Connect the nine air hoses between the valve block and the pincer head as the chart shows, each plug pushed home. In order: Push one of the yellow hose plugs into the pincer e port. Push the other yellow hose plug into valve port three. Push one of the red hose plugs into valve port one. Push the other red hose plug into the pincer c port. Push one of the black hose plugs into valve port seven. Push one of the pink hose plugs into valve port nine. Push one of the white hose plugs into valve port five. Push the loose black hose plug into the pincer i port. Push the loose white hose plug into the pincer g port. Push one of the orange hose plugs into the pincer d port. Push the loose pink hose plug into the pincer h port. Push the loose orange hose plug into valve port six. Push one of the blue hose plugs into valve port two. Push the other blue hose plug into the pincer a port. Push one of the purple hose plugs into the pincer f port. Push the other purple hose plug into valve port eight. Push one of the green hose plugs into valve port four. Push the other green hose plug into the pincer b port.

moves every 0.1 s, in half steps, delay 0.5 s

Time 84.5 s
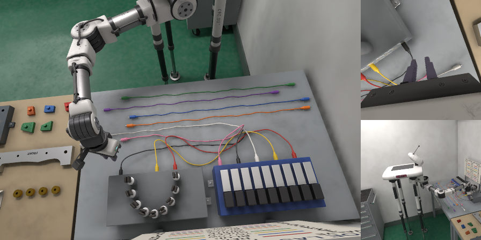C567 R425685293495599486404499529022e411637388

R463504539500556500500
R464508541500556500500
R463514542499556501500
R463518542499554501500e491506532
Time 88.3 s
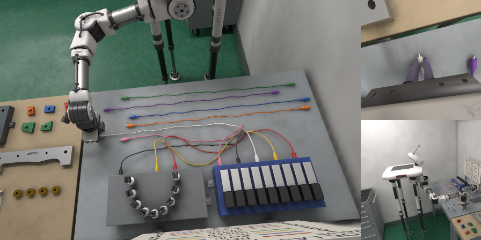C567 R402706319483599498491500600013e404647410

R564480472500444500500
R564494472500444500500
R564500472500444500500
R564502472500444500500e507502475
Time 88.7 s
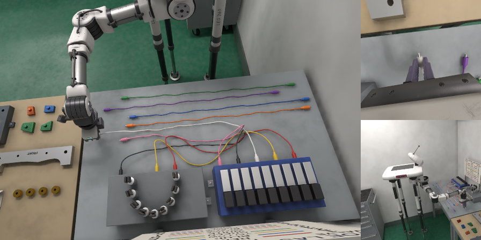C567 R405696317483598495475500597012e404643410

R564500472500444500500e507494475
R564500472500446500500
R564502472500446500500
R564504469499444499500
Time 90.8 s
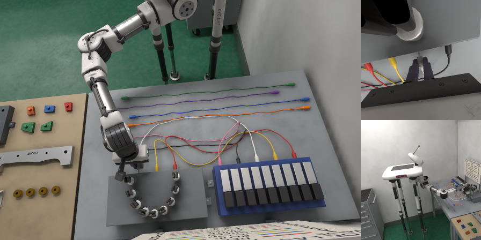C567 R450696286501598483400500492013e416642380

R500502479
R500502479
R501502483
R501502486
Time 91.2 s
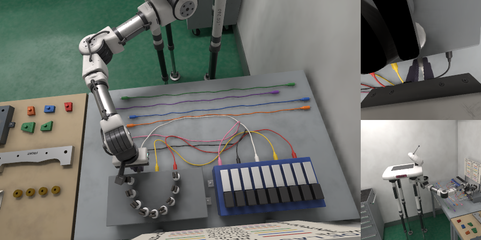C567 R450696283502599483400500491013e417642377

R499500493
R499500501
hold
R499500501
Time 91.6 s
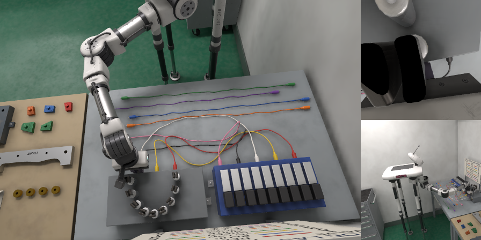C567 R450696281502599485400500491013e419642375

hold
hold
hold
R499500501500500500514
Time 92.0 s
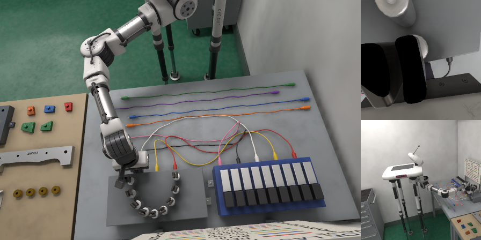C567 R450697281501599484400500492012e419643375

R499500501500500500509
hold
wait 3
R501496501
R500482508e496486504
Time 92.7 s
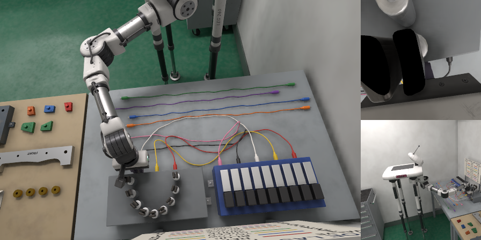C567 R450697281502598483400500491012e418643376

R498464518500502500500e489476512
R494452535500516500500e482472525
R491452549501530499500e477474534
R483464556501544499500
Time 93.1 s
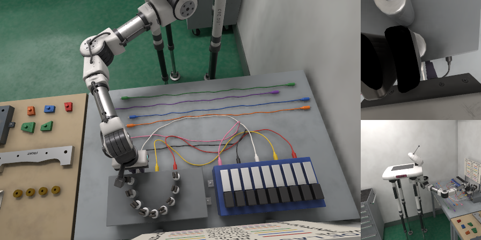C567 R450697281501598483400500492021e418643376

R480482558501554499500
R482496557501556499500
R482502554501556499500e481496539
R483504550501556499500e484494533
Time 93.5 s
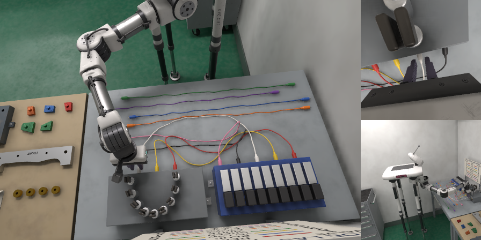C567 R450690285501598483400500496021e416639379

R483504550501558499500e486496532
R483504550501558499500
R483504550501556499500
R485506549501556499500
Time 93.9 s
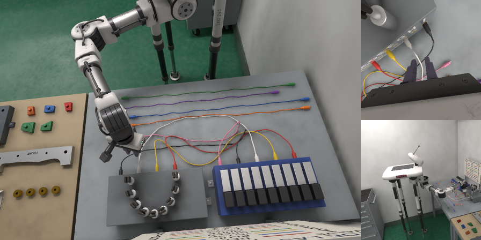C567 R446685297495599484405501532021e411637388

R483508550503556500500e489498532
R482512551503558500500
R482516554501556499500
R483522550501550499500
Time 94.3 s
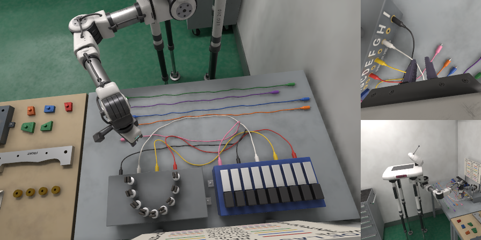C567 R442686308490599487426501568021e408636395

R486524545501542499500
R490526536501530499500
R490522528501516499500
R494516517500506500500
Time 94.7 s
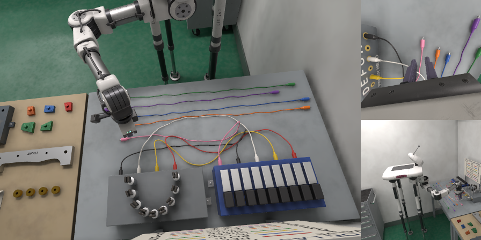C567 R439688318486599493460500592021e405637402

R498508507500502500500
hold
R500500500
hold
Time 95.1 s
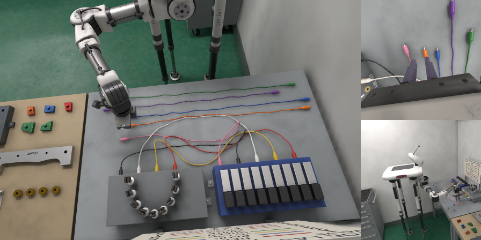C567 R436693328486599498490500599021e404641410

hold
R500512500500498500500e501500499
R500526500e500504503
R500538500500496500500
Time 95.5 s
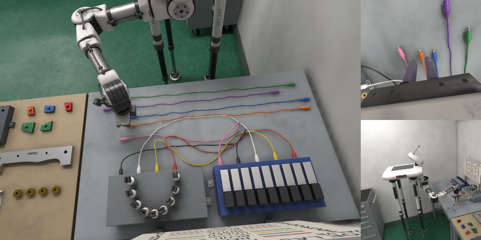C567 R435695330486599499493500600021e403642412

R500542500500496500500
R499538499
R500532500
R500520500
R500510500
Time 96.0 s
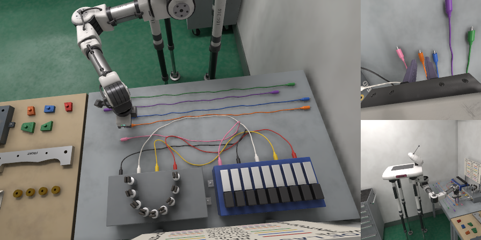C567 R435698330486599499492500600021e403643412

hold
R500504500500500500478
hold
hold
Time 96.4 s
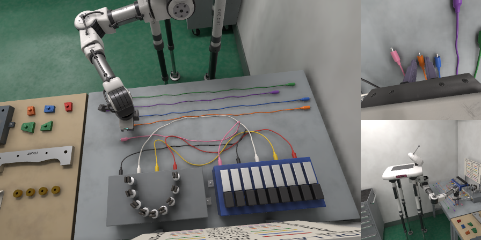C567 R435706330486599499490500600021e404647412

hold
hold
hold
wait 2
R503486497500498500500
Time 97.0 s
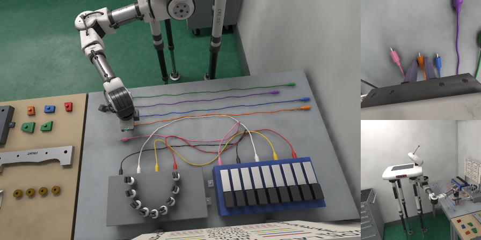C567 R435706330486599499490500600013e404647412

R507466493500492500500
R516444485500476500500e499466484
R524436479500460500500e501460477
R537444469500450500500e506466465
R547462463500446500500e509474457
R554480459500444500500
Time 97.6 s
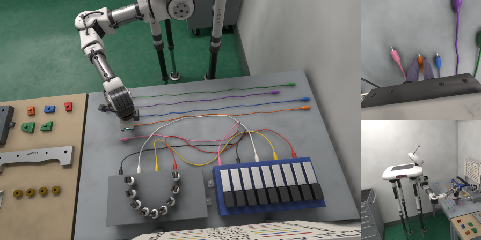C567 R436704330486599498489500599013e404647412

R554492459500444500500
R553498457500446500500
R552502459500446500500
R553502460500444500500e516500458
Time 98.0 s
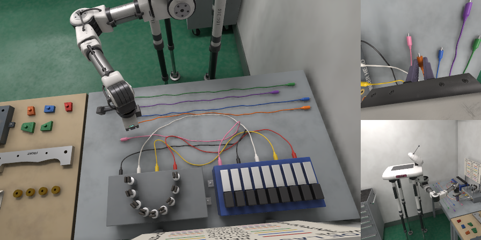C567 R442692325487599494460500592013e404640407

R551502461499444499500e518496460
R553502460499446499500
R556504457500446500500
R555506450500446500500
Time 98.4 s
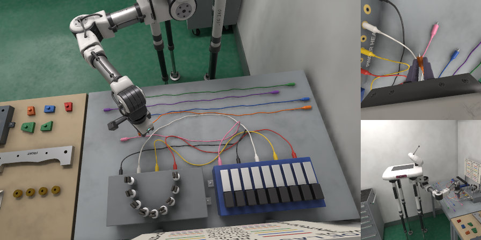C567 R453691316490599490427500569013e407638397

R549512444500446500500
R540516440500452500500e534506448
R529520436497462500500e532504455
R515518446497478500500
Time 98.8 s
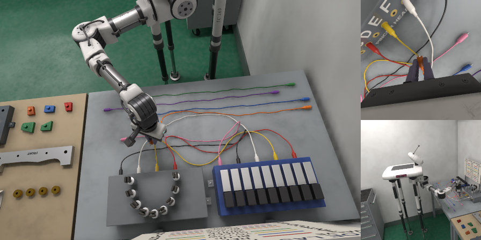C567 R464691307495599487406500534013e411638388

R509514459
R503510476500500500500
R499504487
hold
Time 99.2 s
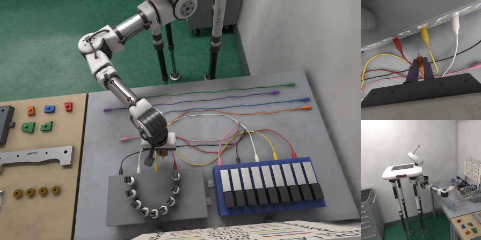C567 R474694295500599487400500498013e418640376

R500500500
hold
hold
R499498496
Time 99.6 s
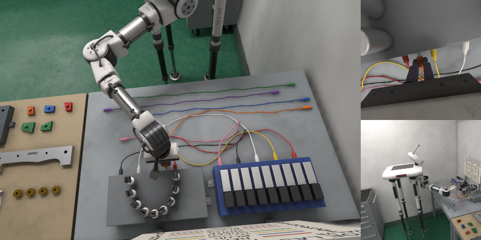C567 R475697288501599486400500491013e423641370

R500498492
R502498487
R502498485
R502498482
R501498480
R501498480
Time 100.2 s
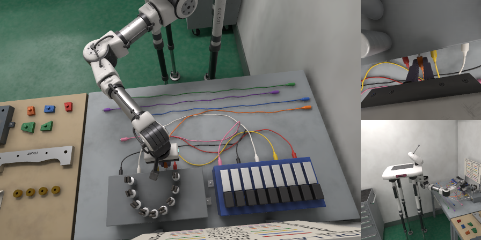C567 R475697287501599486400500492013e423641369

R501498477
hold
hold
R500500494
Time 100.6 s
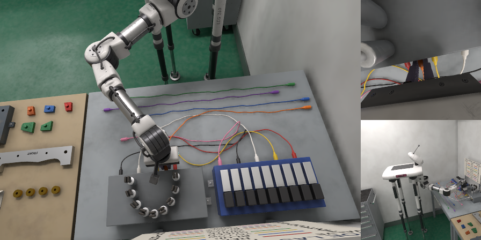C567 R476697285501599487400500492012e425641367

R500500500
R500498503
hold
hold
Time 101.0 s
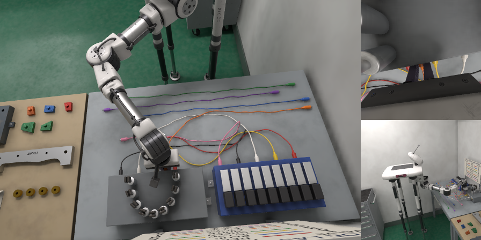C567 R476696283501599489400500492013e426641366

R501498501500500500515
R500498503500500500509
hold
R500498503
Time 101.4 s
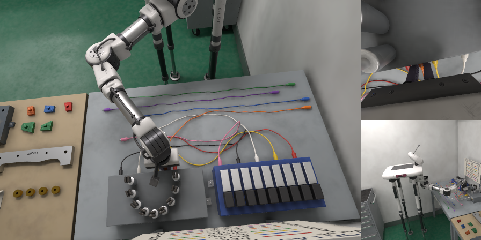C567 R476697283501599486400500492012e426641367

hold
hold
R500498500
R498484507
R496466517500502500500
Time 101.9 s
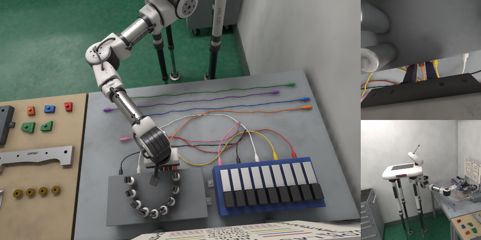C567 R476696283501599486400500492021e425641367

R483452529500512500500
R470448538500526500500
R454462542499540501500e467478541
R446482538499548501500e468482542
R443496535500552500500
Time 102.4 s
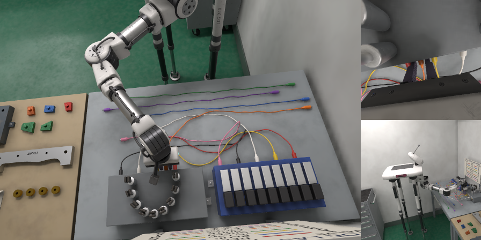C567 R476694285501599486400500492021e425641367

R445504531500554500500
R448504529500554500500
R448504529500554500500
R448504529499554501500e481494533
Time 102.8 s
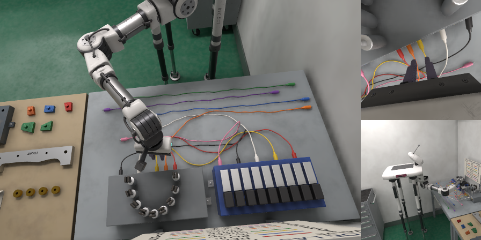C567 R468685292497599485401499514021e420637374

R449506530500554503500
R449504530500554500500
R448506529500554500500
R445510528499552501500
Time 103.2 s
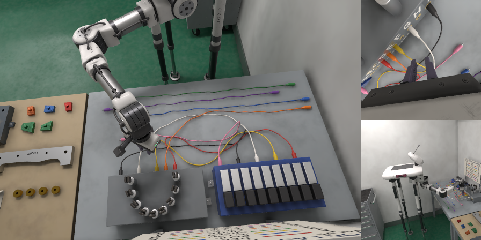C567 R457686299492599487414500551021e414636382

R446516530499552501500e486504535
R449522530500546500500
R455526528501538501500
R465528521501526501500
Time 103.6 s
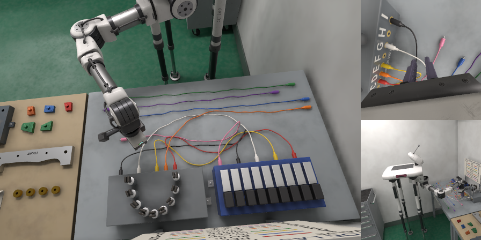C567 R446686305487599490440500580021e411636389

R475524514499514501500
R487516509500506500500
R494506505500502500500
R499502501
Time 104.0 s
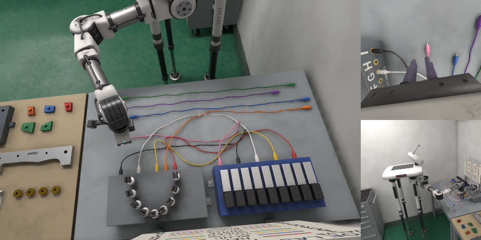C567 R435690311484599495472500596021e408638396

hold
R500500500
hold
R500502500
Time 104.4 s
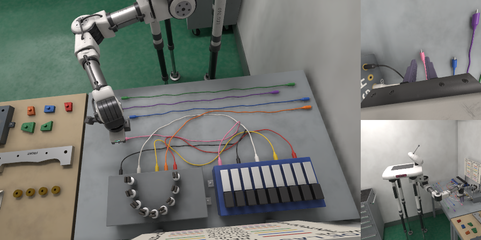C567 R430695314483599497482500598021e406641400

R499512501
R500526503
R500538503
R500542503500498500500
R499538501
R501532501
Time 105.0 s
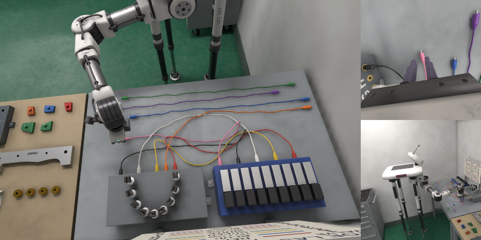C567 R430695314483598497482500598021e406641400

R501522499
R500510500
R500504500500500500478
hold
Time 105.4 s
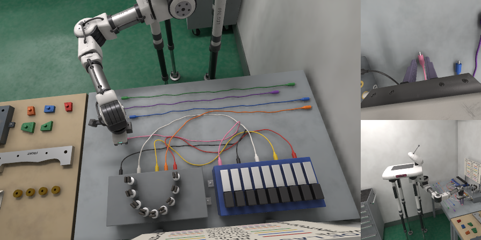C567 R430703315483598497481500598021e407645401

hold
hold
hold
hold
hold
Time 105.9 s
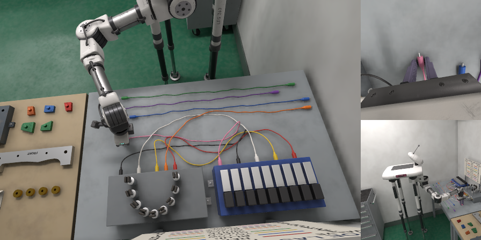C567 R430706315483598497481500598021e407648401

hold
R500486497500496500500
R502468496500490500500
R503454492500474500500
R506452489500456500500
R511456482500446500500e497468497
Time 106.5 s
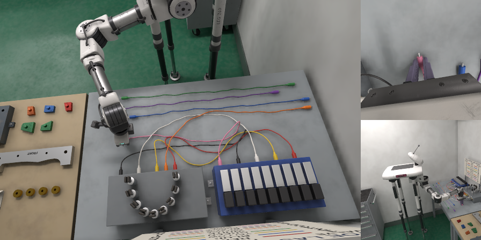C567 R430706315483598497481500598013e407648401

R514462477500442500500
R517470471500442500500
R519478467500442500500
R520490466500442500500e507494481
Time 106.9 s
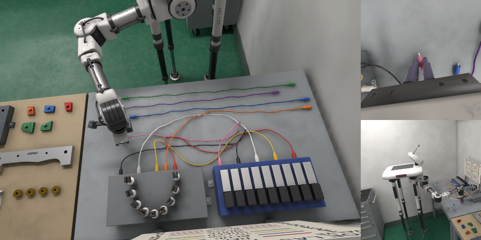C567 R431699314483598494468500595012e407645401

R519498464500442500500e507492481
R519504461500440500500
R518506460500440500500
R516508458499442499500
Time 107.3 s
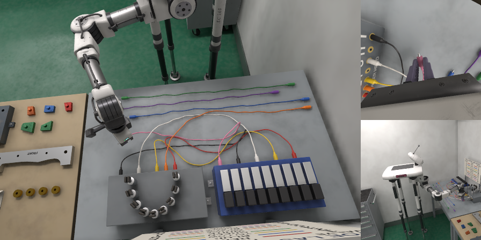C567 R434692309487598488432500573013e406640399

R515510457500444500500
R514512455500448500500e516502467
R511514455500456500500e517500465
R508514458499474501500
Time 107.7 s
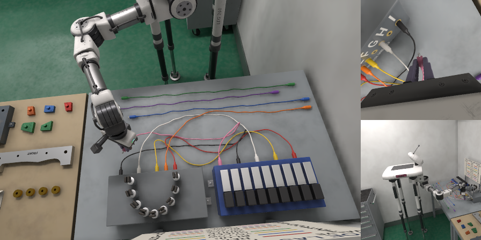C567 R438691301493599484407500538013e408639395

R506516462
R501510475
R499504487
hold
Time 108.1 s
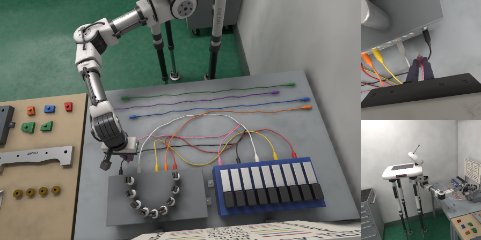C567 R441694292500599483400500499013e411641388

R500500500
hold
hold
hold
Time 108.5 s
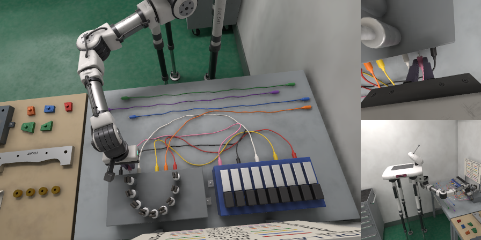C567 R442696285501599483400500492013e415642382

hold
hold
R500500494
R500500492
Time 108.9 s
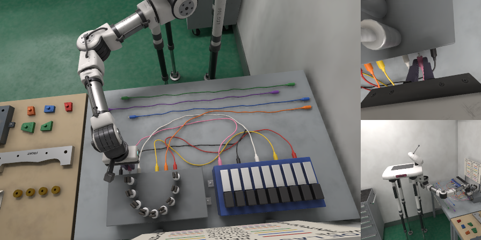C567 R442696285501598483400500492013e415642381

R502500487
R501500486
R501500483
R501500483
R501500480
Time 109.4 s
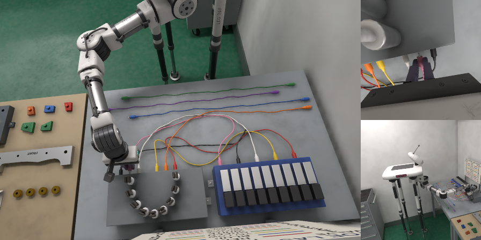C567 R442696284501598483400500492013e415642381

R501500480
R501500483
hold
R499500496
